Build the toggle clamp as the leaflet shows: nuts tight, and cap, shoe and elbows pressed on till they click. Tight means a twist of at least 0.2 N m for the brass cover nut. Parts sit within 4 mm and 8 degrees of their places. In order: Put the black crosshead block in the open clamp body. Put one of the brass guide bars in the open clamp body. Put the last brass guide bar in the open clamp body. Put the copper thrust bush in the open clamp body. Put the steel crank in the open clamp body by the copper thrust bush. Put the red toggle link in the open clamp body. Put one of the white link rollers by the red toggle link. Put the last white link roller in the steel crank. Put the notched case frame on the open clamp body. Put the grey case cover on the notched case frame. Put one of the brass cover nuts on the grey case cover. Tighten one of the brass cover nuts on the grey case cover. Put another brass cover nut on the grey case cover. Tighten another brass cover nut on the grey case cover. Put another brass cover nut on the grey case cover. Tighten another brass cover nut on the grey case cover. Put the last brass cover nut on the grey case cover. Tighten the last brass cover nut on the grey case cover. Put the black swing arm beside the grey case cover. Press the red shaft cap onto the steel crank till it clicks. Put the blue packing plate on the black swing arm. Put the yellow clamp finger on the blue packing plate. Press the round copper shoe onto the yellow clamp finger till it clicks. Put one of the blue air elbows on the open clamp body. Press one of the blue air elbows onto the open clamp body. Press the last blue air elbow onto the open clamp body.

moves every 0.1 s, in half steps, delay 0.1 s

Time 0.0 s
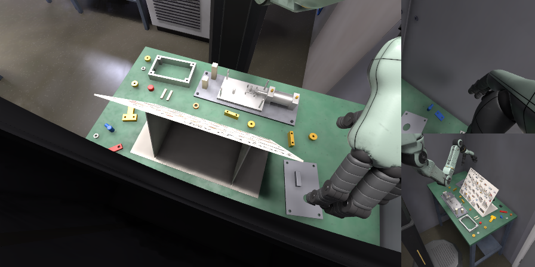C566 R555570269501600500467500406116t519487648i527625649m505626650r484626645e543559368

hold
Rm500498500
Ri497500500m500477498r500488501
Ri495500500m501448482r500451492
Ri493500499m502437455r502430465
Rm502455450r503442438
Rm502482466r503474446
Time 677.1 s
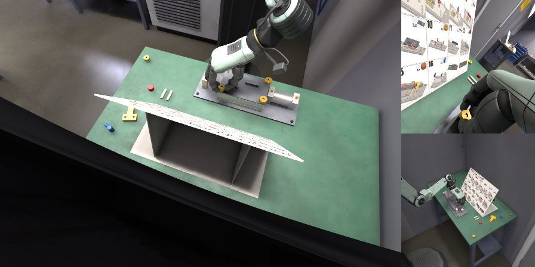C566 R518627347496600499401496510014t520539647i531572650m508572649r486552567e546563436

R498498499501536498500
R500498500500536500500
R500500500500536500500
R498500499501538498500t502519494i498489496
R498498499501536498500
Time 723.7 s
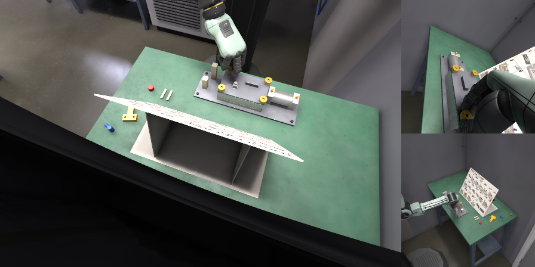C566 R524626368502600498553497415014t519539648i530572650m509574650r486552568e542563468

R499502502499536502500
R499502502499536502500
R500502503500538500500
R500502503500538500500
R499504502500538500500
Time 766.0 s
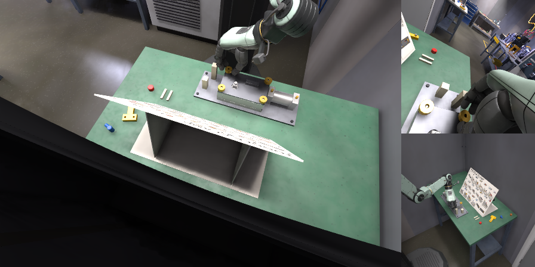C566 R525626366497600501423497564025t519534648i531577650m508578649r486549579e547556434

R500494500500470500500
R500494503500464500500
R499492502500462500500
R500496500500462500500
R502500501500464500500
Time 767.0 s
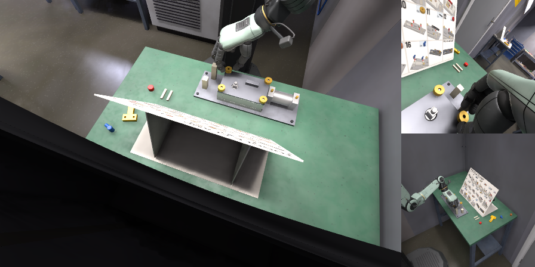C566 R525625366497600500401497510025t519534648i531577650m508578650r486549579e546562454

R500500500497462500500
R500500500497464500500
R499500502500464500500
R499500502500464500500
R500500500498464499500
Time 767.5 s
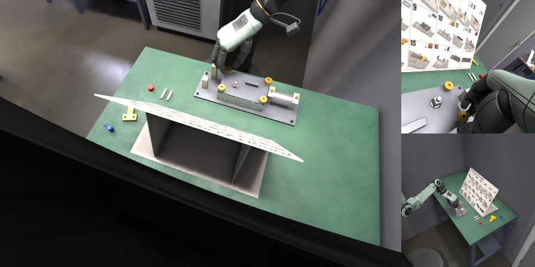C566 R525624367498600499405497470025t519534648i531577650m508578650r486549579e545563466

R499500502498464499500
R499500502498464499500
R500500500499464502500
R499500502499464502500
R500502503498462499500
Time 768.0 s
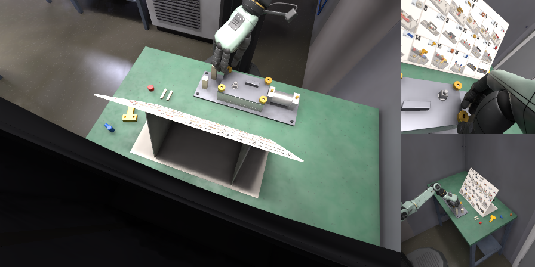C566 R525624367498600498421498439025t519534648i531577650m508578650r486549579e544563475

R499500502498462499500
R499500502500464500500
R500500500500464500500
R500500500498464499500
R499500502498464499500
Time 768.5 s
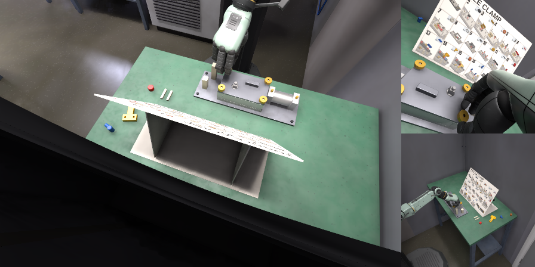C566 R525625368499600498448498415025t519534648i531577650m508578650r486549579e545563482

R499500502500464500500
R498500499500464500500
R498500499500462500500
R499500502500462500500
R499500502500464500500
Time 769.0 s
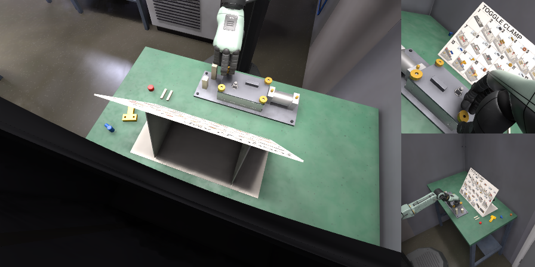C566 R525625368500600498477498403025t519534648i531577650m508578650r486549579e546563482

R498500499500464500500
R498500499500464500500
R498500499500462500500
R500500500501462498500
R500500500501464498500
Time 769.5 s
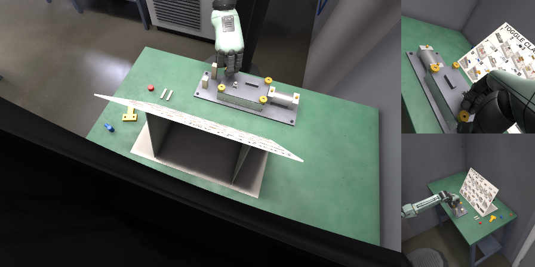C566 R524624368500600497517497401025t519534648i531577650m508578650r486549579e546563477

R497500500500464500500
R497500500500464500500
R500500500501464498500
R500500500501462498500
R500500500500462500500
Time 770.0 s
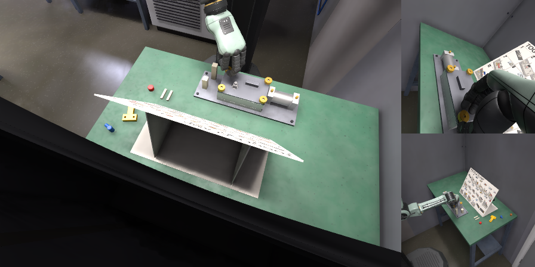C566 R524625368502600498550497414025t519534648i531577650m508578650r486549579e542563469

R500500497500464500500
R498500499503464500500
R500500500503464500500
R500500500500464500500
R498500499500464500500
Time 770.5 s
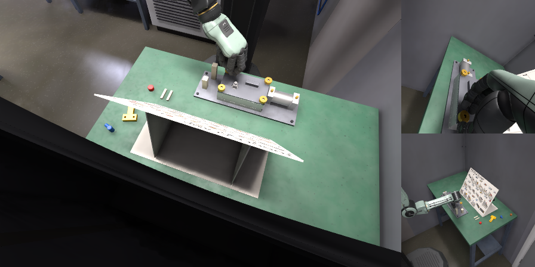C566 R524625368502600499578498437025t519534648i531577650m508578650r486549579e536562459

R498498499501464498500
R501498498501462498500
R501500498502462501500
R498500499502464501500
R498500499500464500500
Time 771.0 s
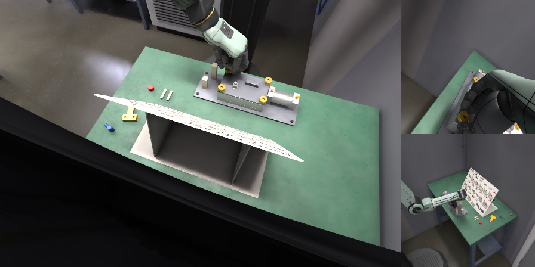C566 R523625368502600500595498469025t519534648i531577650m508578650r486549579e531560448

R500500500501464498500
R500500500501464498500
R500498497500464500500
R500498497502464501500
R500500500502464501500
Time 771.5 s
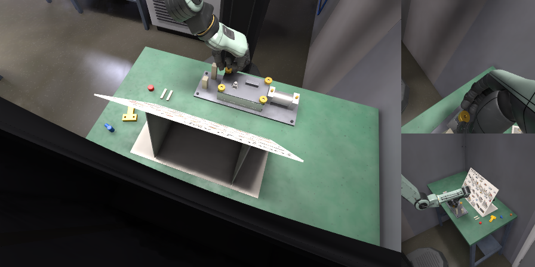C566 R523625367503600500600497504025t519534648i531577650m508578650r486549579e528556438

R501502498500464500500
R501502498500462500500
R500502500500462500500
R500504500500466500500
R500502500502480501500
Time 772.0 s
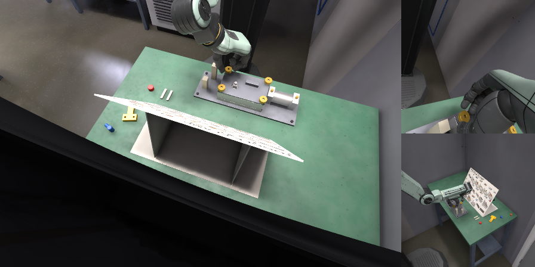C566 R523625367502600501593497536025t519534648i531577650m508578650r486549579e526551428

R500500500
hold
hold
R500502500500484500500
R501504498500470500500
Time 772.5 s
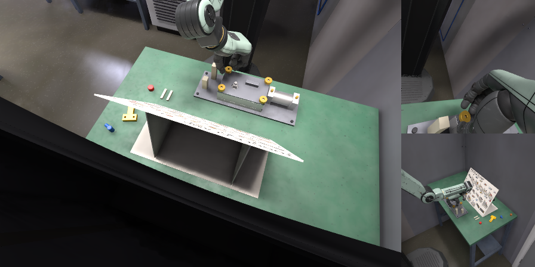C566 R523625367502600502588498547025t519534648i531577650m508578650r486549579e527550426

R502502497500480500500
R500502500500494500500
hold
hold
hold
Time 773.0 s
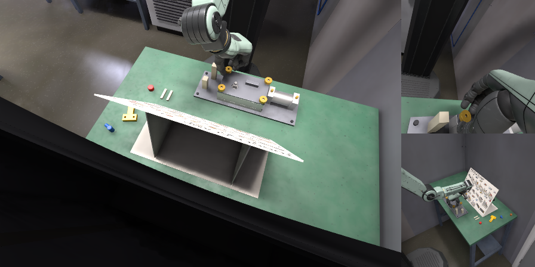C566 R523626367502600502580497560025t519534648i531577650m508578650r486549579e527549422

R501500498
hold
R501500498
hold
hold
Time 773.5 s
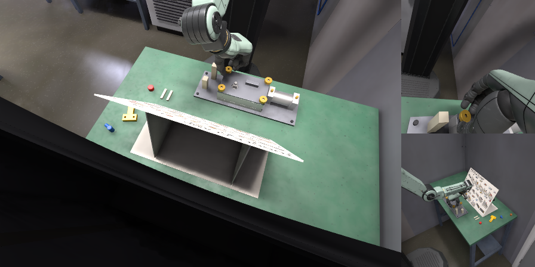C566 R523626366502600502580497559025t519534648i531577650m508578650r486549579e527549422

R498502499t500501500i500499500m500498500
Rt500504500i500496500m500495500
Ri500496500m500495500
Rt500504500i500495500m500495500
R500500500t500500501i499501500m500500499
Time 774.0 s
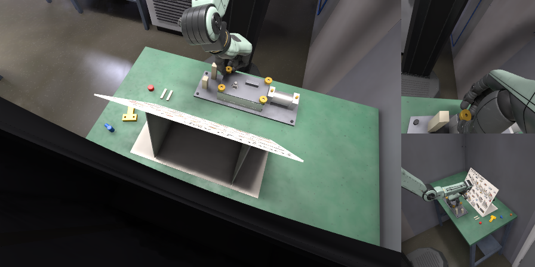C566 R523626366502600502580497559019t520537648i531575650m508574650r486549579e527548422

Rt501507498i499496499m500496498r500500499
Rt501516495i498492497m500492496r500500496
Rt502522492i498488496m499489495
Rt502520493r500500496
Rt502520493m499489496r500500497
Ri498488496r500500497
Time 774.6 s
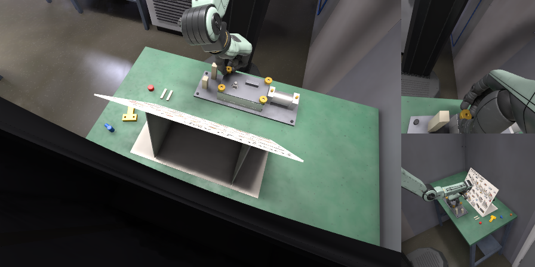C566 R523627366502600502580497559015t519539648i531574650m508573649r486549576e527548422

Rr500501497
hold
Rr500501497
hold
Rr500501497
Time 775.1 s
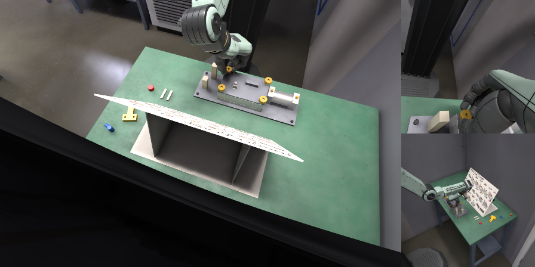C566 R523627366502600502580497559015t520539648i531573650m508572649r486550571e527548422

R499498502
hold
hold
R499498502500516500500
R499498502500532500500
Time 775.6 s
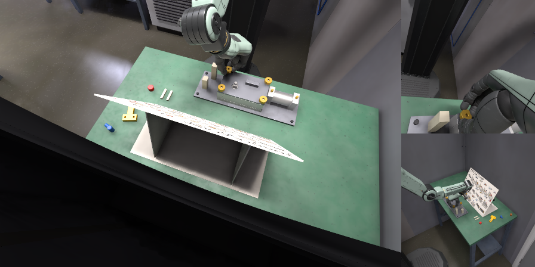C566 R523627366502600502580497559015t520539648i531573650m507572649r486551568e527548422

R499498502500538500500
R499498502500538500500
R499498502500538500500
R499498502500536500500
R499498502500536500500
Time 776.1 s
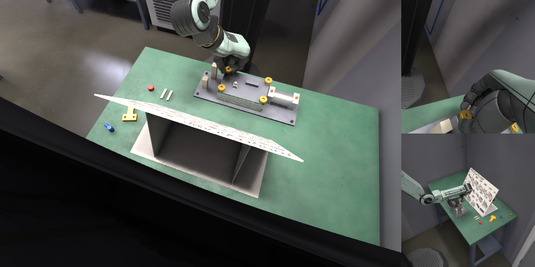C566 R523627367502600502596497529014t520540648i531573650m507572650r486551568e526552430

R499498502500538500500
R499498502497538500500
R499498502497538500500
R499498502500538500500
R499498502500538500500
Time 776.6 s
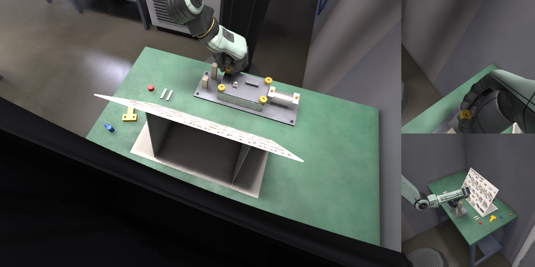C566 R523627367503600501600497494014t520540648i531573650m507572650r486551568e528557440

R499498502500536500500
R499498502500536500500
R499498502499538502500
R499498502499538502500
R499498502500538500500
